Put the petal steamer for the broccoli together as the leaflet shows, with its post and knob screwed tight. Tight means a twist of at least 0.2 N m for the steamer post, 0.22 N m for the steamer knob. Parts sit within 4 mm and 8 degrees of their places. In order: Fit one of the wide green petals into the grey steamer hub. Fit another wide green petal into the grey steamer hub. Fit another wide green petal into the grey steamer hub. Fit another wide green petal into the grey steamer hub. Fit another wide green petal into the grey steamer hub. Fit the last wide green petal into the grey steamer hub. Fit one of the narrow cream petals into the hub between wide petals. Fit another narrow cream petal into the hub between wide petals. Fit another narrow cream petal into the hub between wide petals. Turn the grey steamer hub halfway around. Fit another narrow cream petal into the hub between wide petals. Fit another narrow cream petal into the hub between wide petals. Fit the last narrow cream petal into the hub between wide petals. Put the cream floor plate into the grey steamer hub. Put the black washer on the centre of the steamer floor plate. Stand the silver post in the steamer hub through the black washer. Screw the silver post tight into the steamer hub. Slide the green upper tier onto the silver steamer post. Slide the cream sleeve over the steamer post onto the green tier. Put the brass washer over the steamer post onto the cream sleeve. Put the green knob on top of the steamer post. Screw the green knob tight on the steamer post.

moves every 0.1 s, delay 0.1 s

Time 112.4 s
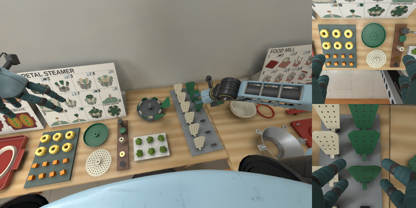C558 R563637347490590543598501520052t518466631i519534631m481534631r481466631e621553279 L411580300500600500599500516112t519566631i519434631m481434631r481566631e375546235 E491557

hold
hold
R501502499
R501505501
R501510502500501499500
R500513502
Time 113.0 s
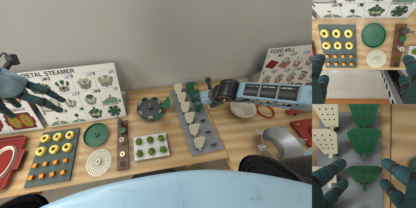C558 R562638344491590543598501520052t518466631i519534631m481534631r481466631e619552276 L409579298500600500599500515112t519566631i519434631m481434631r481566631e372545234 E491557

R500515502
R500515501
R501515501
R500515500
R501513500
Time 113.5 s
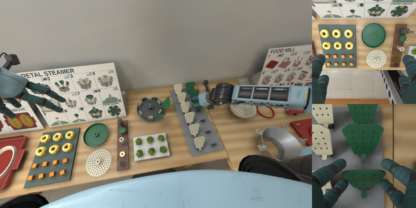C558 R562644345492590543598500519052t518466631i519534631m481534631r481466631e617554279 L409579298500600500599500515112t519566631i519434631m481434631r481566631e372545234 E491557

R500511500
hold
hold
hold
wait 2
Rt500505500i500495500m500495500r500505500
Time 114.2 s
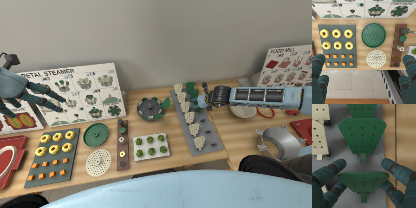C558 R562647345492590543598500519052t518466631i519534631m481534631r481466631e615555281 L409579298500600500599500515112t519566631i519434631m481434631r481566631e372545234 E491557

Rt500501500i500498500m500498500r500502500
Rt500504500i500496500m500496500r500504500
hold
Rt500501500i500499500m500499500r500501500
Rt500502500i500498500m500498500r500502500
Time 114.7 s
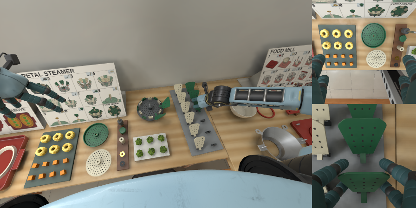C558 R562647345492590543598500519045t518470631i519531631m481531631r481469631e615555281 L409579298500600500599500515112t519566631i519434631m481434631r481566631e372545234 E491557

Ri500498500m500497500r500503500
hold
Ri500498500
R500499499
R500497499
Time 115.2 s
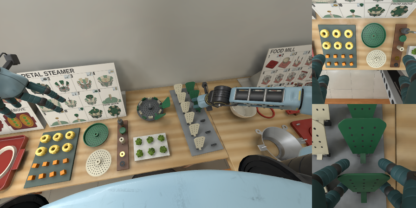C558 R562647345492590543598500519042t518471632i519529631m481529632r481470631e615555281 L409579298500600500599500515112t519566631i519434631m481434631r481566631e372545234 E491557

R501495499
R501493499r500501500
R501492499
R501492499
R501492499m500499499
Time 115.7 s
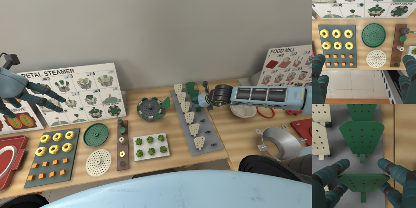C558 R562645345492590543598500519041t518471632i519528631m481529632r481470631e616554280 L409579298500600500599500515112t519566631i519434631m481434631r481566631e372545234 E491557

R500492499
R500493499i500501500m500500499
R499494499
R500501499
hold
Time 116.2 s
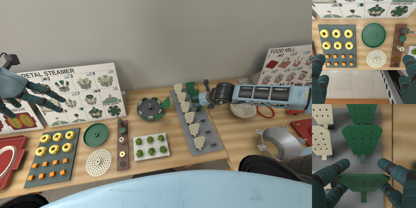C558 R562643345492590543598500519042t518471632i519529631m481530631r481470632e617554279 L409579298500600500599500515112t519566631i519434631m481434631r481566631e372545234 E491557

Rr500501499
Rm500500501r500502499
Rm500499501
R501498499
R500494499
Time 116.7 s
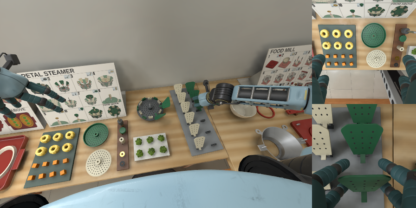C558 R562644345492590543598500519042t518471632i519529631m481530631r481471631e617554279 L409579298500600500599500515112t519566631i519434631m481434631r481566631e372545234 E491557

R500489499
R500484499
R501479499
R500472499m500498499
R501466499500502500500
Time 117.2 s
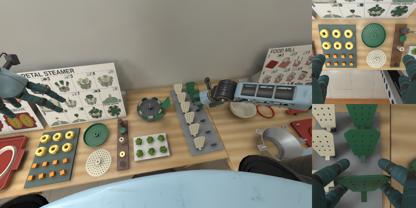C558 R562638345492590543598500519042t518471632i519529631m481530632r481471631e618553277 L409579298500600500599500515112t519566631i519434631m481434631r481566631e372545234 E491557

R500463500500507500500r500501500
R501465500500514500500
R500471499500519500500
R499479497499522500500
R497486498500523500500t500499500
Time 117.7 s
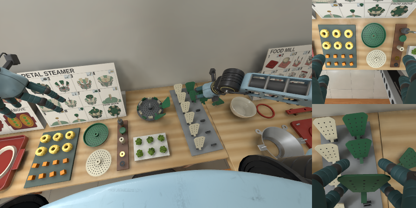C558 R562625345498590544600500504042t518471632i519529631m481529631r481470631e619551274 L409579298500600500599500515112t519566631i519434631m481434631r481566631e372545234 E491557

R495491497500524500500
R493495496500524500500e488495522
R492497495500524500500
R491498495500524500500r500501501
R491499495499524499500
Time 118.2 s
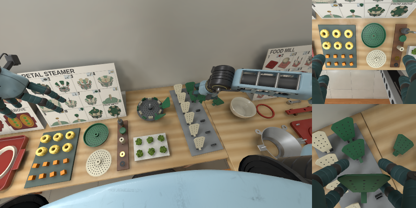C558 R560622344512590541596500470043t518470631i519529631m481529631r481470631e616550281 L409579298500600500599500515112t519566631i519434631m481434631r481566631e372545234 E491557

R490499495499524500500
R489500494499524500500
R488500494500524500500
R488501493500524500500r500502499
R488500493500524500500e479499522
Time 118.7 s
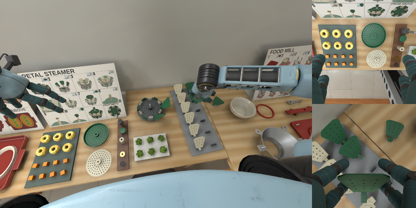C558 R556623341527590533578500437043t518470631i519529631m481529631r481470632e607550292 L409579298500600500599500515112t519566631i519434631m481434631r481566631e372545234 E491557

R487499493500524500500
R487499493500524500500
R486498493499524500500
R485499492499524500500
R485499492499524500500
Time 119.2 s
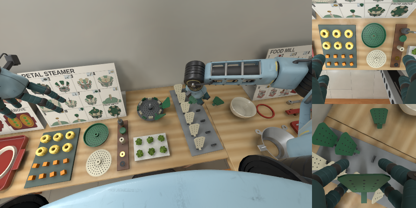C558 R551622339535591523555500417043t518470631i519529631m481529631r481471631e601550298 L409579298500600500599500515112t519566631i519434631m481434631r481566631e372545234 E491557

R485501491500524500500
R485501491500524500500
R484501490500523501500
R484500491500523501500m500498500
R483500491500524501500
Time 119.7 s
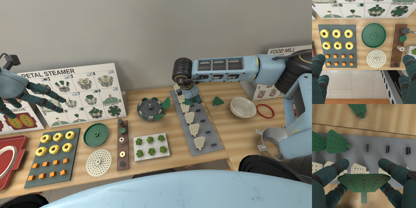C558 R545622335541591510524500403043t518470631i519529631m481529631r481471631e592552304 L409579298500600500599500515112t519566631i519434631m481434631r481566631e373545234 E491557

R482500491500524500500
R481500491500524500500
R481499491500524500500e481503508
R481499490500524501500e483503507
R481499490500524501500r500501499
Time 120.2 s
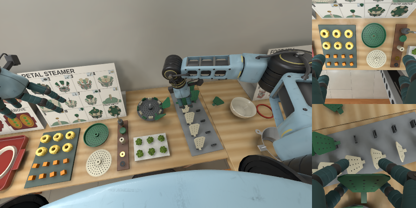C558 R536622331541591494487500401043t518470631i519529631m481529631r481471631e583554308 L409579298500600500599500515112t519566631i519434631m481434631r481566631e373545234 E491557

R481499489500524501500
R482498489500524501500
R482498490500524501500m500499500
R481499491500524501500
R480500491500523500500
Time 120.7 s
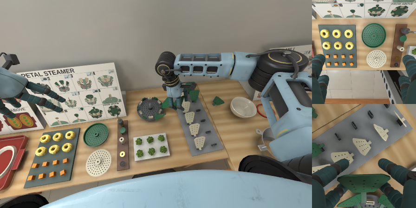C558 R529621328537591482457500410043t518470631i519529631m481529631r481470630e579555309 L409578298500600500599500515112t519566631i519434631m481434631r481566631e373545234 E491557

R479500492500524500500
R478500492500524501500r500502501
R478500492500524501500
R477500492500524501500
R477500491500524501500
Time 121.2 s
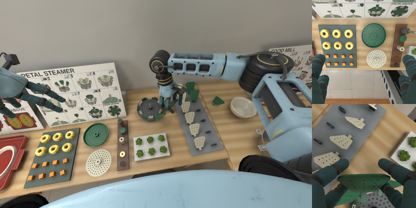C558 R520622324529591471430499429043t518470631i519529631m481529631r481471631e574558311 L409579298500600500599500515112t519566631i519434631m481434631r481566631e373545234 E491557

R477501491501524501500
R477501492501524501500
R477500493501524500500
R477499494500524500500
R476499494500524501500
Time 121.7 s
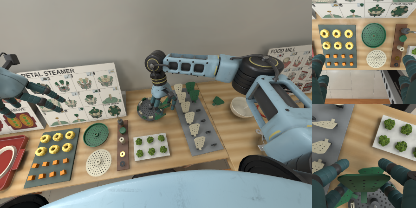C558 R510622321517592464410500457043t518470631i519529631m481529631r481471632e570560311 L409578298500600500599500515112t519566631i519434631m481434631r481566631e373545234 E491557

R476499494500524501500r500501499
R475500494501524501500
R476500494501524501500
R476500495500524501500
R476499495500524501500
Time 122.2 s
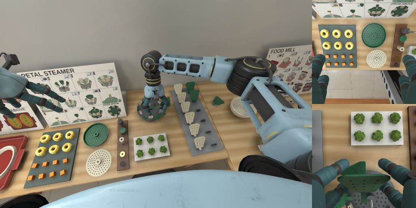C558 R498622319503592461400500493043t518470631i519529631m481529631r481471631e567562311 L409579298500600500599500515112t519566631i519434631m481434631r481566631e373545234 E491557

R475500495500524501500e493499501
R472500491500522501500e490479504
R474500491500520501500e480440507 Le501499501
R479499495501519500500e474424504
R483501500501521500500r500501500e470426499
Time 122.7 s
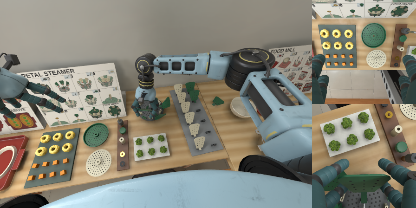C558 R487623316491592461402499519043t518470631i519529631m481529631r481471631e563557312 L409579298500600500599500515112t519566631i519434631m481434631r481566631e372545234 E491557

R484505503501522500500e467442493
R486514503501519501500e466462492
R491525504501513501500e472486495
R497530503e481504498
R500531501501502500500e488515501
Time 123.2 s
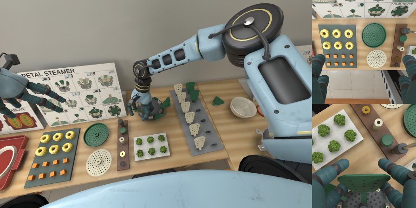C558 R481628317482592465410499543043t518470631i519529631m481529631r481471631e550535311 L409579298500600500599500515112t519566631i519434631m481434631r481566631e373545234 E491557

R502527500
R502520499m500499499
R502513499
Rr500501501
hold
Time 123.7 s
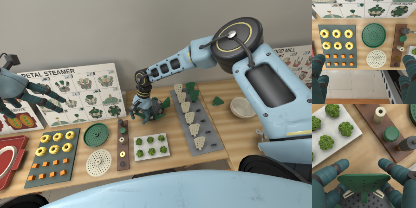C558 R481637317482592465410499544043t518470631i519529631m481529631r481471631e547540312 L409579298500600500599500515112t519566631i519434631m481434631r481566631e373545234 E491557

hold
R501500499
hold
hold
R502502499m500499501r500502499
R502505499
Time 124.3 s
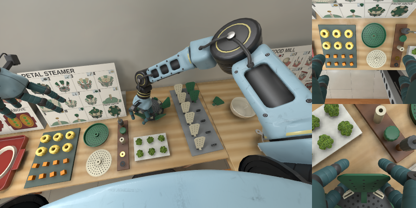C558 R481638317482592465410499544043t518470631i519529631m481529630r481470632e547541312 L409579298500600500599500515112t519566631i519434631m481434631r481566631e373545234 E491557

R502507499
R502506499m500499500
R502504499
hold
hold
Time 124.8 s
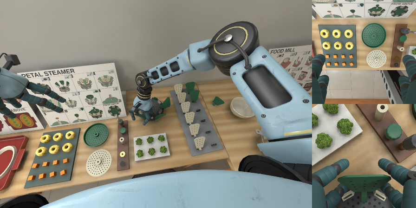C558 R481640317482592465410499544043t518470631i519529631m481530631r481471631e546542312 L409579298500600500599500515112t519566631i519434631m481434631r481566631e373545234 E491557

hold
Rr500500499
R501499500
hold
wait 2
Rr500501501
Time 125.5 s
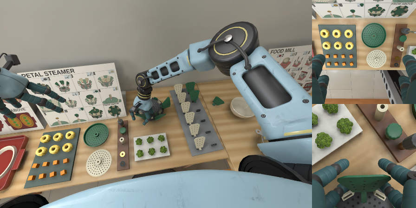C558 R481640318482592465410499544043t518470631i519529631m481530631r481471630e546542312 L409579298500600500599500515112t519566631i519434631m481434631r481566631e373545234 E491557

R500499499
hold
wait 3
R502500500
R502501499
R502503499m500498499
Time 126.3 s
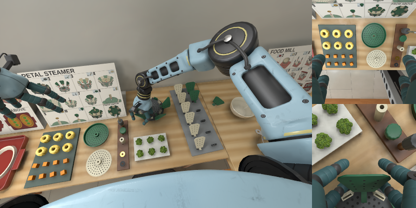C558 R481640318482592465410499544043t518470631i519529631m481530631r481471631e546542312 L409579298500600500599500515112t519566631i519434631m481434631r481566631e373545234 E491557

R501504499
R501503499
hold
Rm500499500
Rr500501499
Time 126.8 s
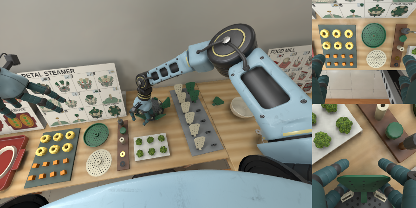C558 R481642318482592465410499544043t518470631i519529631m481529631r481470631e546543312 L409579298500600500599500515112t519566631i519434631m481434631r481566631e373545234 E491557

hold
hold
Rm500499500
hold
Rm500500501
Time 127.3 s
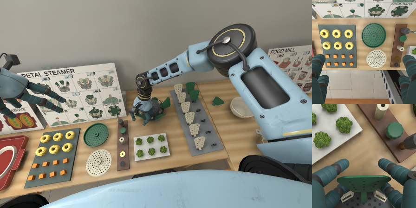C558 R481642318482592465410499544043t518470631i519529631m481529631r481471631e546543312 L409579298500600500599500515112t519566631i519434631m481434631r481566631e373545234 E491557

R501501499r500501500
R502503499
R502504499m500499500
R502505499
R502505500
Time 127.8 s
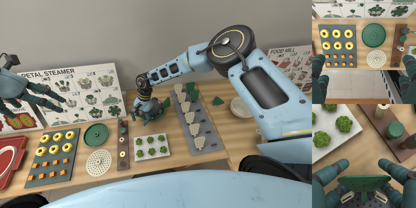C558 R481643318482592465410499544043t518470631i519529631m481530632r481471631e546544312 L409579298500600500599500515112t519566631i519434631m481434631r481566631e373545234 E491557

R502505500t500502499i500498499m500497499r500501500
R501505500
R501504500
R501504500i500499500
hold
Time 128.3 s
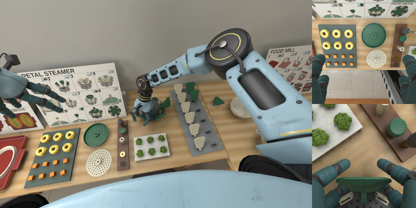C558 R481645318482592465410499544039t518472631i519527630m481528631r481471631e545546312 L409579298500600500599500515112t519566631i519434631m481434631r481566631e373545234 E491557

R502502499
Rr500501500
Rm500499500
R501500499i500499500r500501500
hold
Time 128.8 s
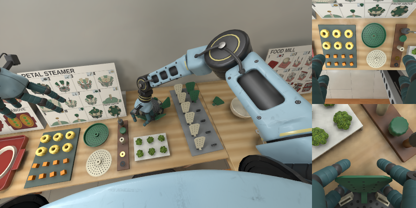C558 R481646318482592465410499544039t518472631i519527631m481527631r481472631e545546312 L409579298500600500599500515112t519566631i519434631m481434631r481566631e373545234 E491557

hold
Ri500501500
Rt500496500i500505500m500504500r500496500
Rt500492501i500510501m500509501r500492501
Rt500490500i500511500m500511500r500490500
Rt500493500i500508500
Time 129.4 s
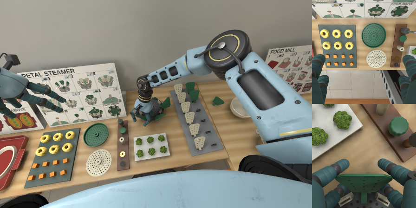C558 R481646318482592465410499544049t518467631i519532631m481531631r481468631e545546312 L409579298500600500599500515112t519566631i519434631m481434631r481566631e373545234 E491557

Rm500505500
Ri500502500r500498500
hold
R501495499
R501485499
R500471500
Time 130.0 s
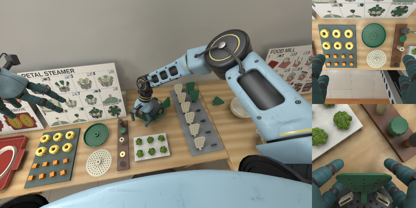C558 R481645318482592465410499544060t518462631i519538631m481538631r481462631e545546312 L409579298500600500599500515112t519566631i519434631m481434631r481566631e373545234 E491557

R500456501
R502452502500496500500
R506459501500489500500
R511473501499481500500
R515486503499477500500
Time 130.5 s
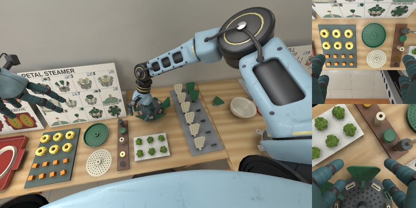C558 R482629319484592465408499538060t518462631i519538631m481538631r481462631e548536311 L409579298500600500599500515112t519566631i519434631m481434631r481566631e373545234 E491557

R518494505499475500500
R519498505499475500500
R519499505499475500500
R520500504500475499500
R520500505500475499500
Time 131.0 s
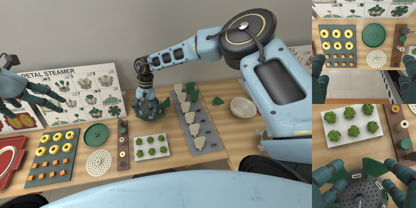C558 R489627321497592460400498505060t518462631i519538631m481538631r481462631e549537311 L409579298500600500599500515112t519566631i519434631m481434631r481566631e373545234 E491557

R520500506500475499500
R519500507500476500500e502510502
R520500508500476500500e504511502
R520500508500476500500
R520500508500475499500
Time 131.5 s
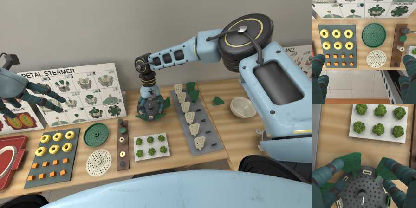C558 R498627324512592462406499467060t518462631i519538631m481538631r481462631e550540312 L409579298500600500599500515112t519566631i519434631m481434631r481566631e373545234 E491557

R520499507500475499500
R519500507500475499500
R520500507500475499500
R521500508500475499500
R521500508500475500500
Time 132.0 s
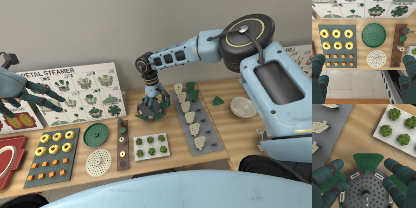C558 R505627327524592468421499439060t518462631i519538631m481538631r481462631e551539312 L409578298500600500599500515112t519566631i519434631m481434631r481566631e373544234 E491557

R521500509500476500500e509504502
R520500509500476500500e509505502
R519500509500476499500
R518500508501475499500
R519498509501475499500
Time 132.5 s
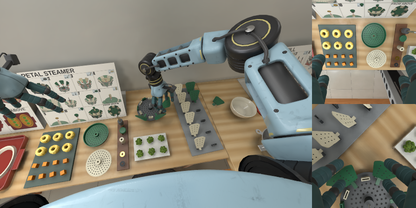C558 R514627332535591479449499414060t518462631i519538631m481538631r481462631e554539312 L409579298500600500599500515112t519566631i519434631m481434631r481566631e373545234 E491557

R519498509500475499500
R519498509500475500500
R519498509500475500500t500501500i500498500m500498500r500502500
R519499510500475500500e516501500
R519499510500476499500e517503500
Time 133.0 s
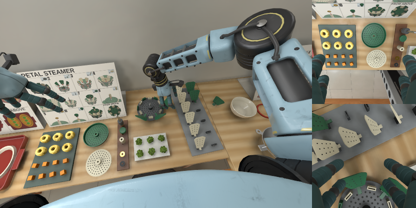C558 R521626336540591492483499401058t518463631i519537631m481537631r481463631e559537312 L409578298500600500599500515112t519566631i519434631m481434631r481566631e373544234 E491557

R519500510500476499500t500502500i500498500r500502500
R519500510501476499500i500498500m500498500r500502500
R518500510501475500500
R518500509501475500500t500501500i500498500r500502500e520501498
R518501508500475500500t500501500m500498500r500502500e523503498
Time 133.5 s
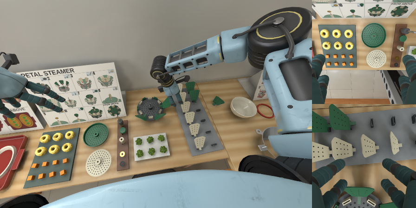C558 R528627341541591506514500401055t518464631i519535631m481536631r481465631e565536312 L409578298500600500599500515112t519566631i519434631m481434631r481566631e373544234 E491557

R518500507500476499500t500501500i500498500e522502497
R518500508500475499500t500501500m500498500r500502500e524504496
R517500509501475499500i500500501m500499500r500501500e526506495
R517499510501475500500i500501500
R517499510501476500500i500501500
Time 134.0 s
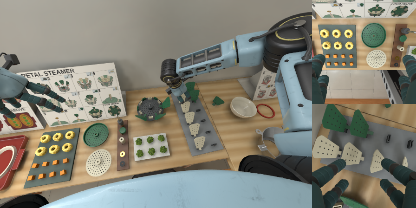C558 R534627345537591520547500412052t518465631i519534631m481534631r481466631e574538310 L409578298500600500599500515112t519566631i519434631m481434631r481566631e373544234 E491557

R517499510501476500500e528506491
R517499509501476500500e528506490
R518499508500475500500e529506488
R518499508500475500500e532508486
R518500508500475500500e531509485
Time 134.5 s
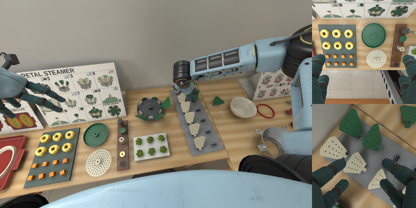C558 R541627349528591532575500433053t518465631i519534631m481534631r481466631e586539306 L409578298500600500599500515112t519566631i519434631m481434631r481566631e373544234 E491557

R517500508501476500500e530510484
R517501508501476500500e529511483
R517500509501476500500e528509482
R516500509501475500500
R517499509501475500500
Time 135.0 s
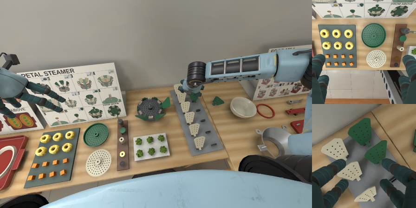C558 R548627354514590540594500466053t518466631i519534631m481534631r481466631e600543298 L409579298500600500599500515112t519566631i519434631m481434631r481566631e372544234 E491557

R517500508501475500500e523509480
R518500508501476500500e523510479
R518502508501476500500e520509480
R519505509501476500500e516505483
R520511509501476500500e513506486
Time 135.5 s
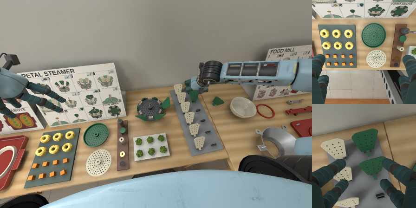C558 R553628357501590543600500497053t518466631i519534631m481534631r481466631e608546291 L409579298500600500599500515112t519566631i519434631m481434631r481566631e372545234 E491557

R517517508501480500500e509510490
R512524505501487500500e504512496
R507524502e499512501 Le500502502
R502516500
hold
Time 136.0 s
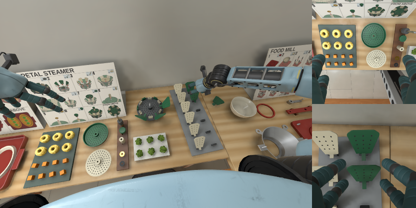C558 R560637363491590543598500520053t518466631i519534631m481534631r481466631e613551292 L411580300500600500599500516112t519566631i519434631m481434631r481566631e375546235 E491557

R500502498
hold
hold
R500502499
R500506500
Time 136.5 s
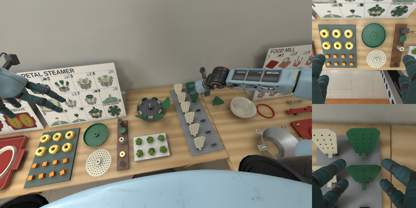C558 R559637360492590543598500519053t518466631i519534631m481534631r481466631e611550288 L409578298500600500599500515112t519566631i519434631m481434631r481566631e372545234 E491557

R499509501
R500512501
R500514501
R500515501
R500515502
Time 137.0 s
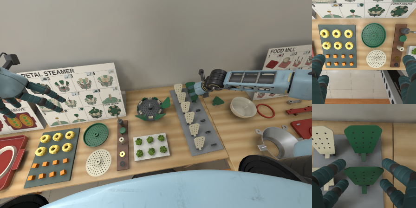C558 R558641360492590543598500519053t518466631i519534631m481534631r481466631e609552289 L409578298500600500599500515112t519566631i519434631m481434631r481566631e372545234 E491557

R499515502
R499513502
R499511501
hold
hold
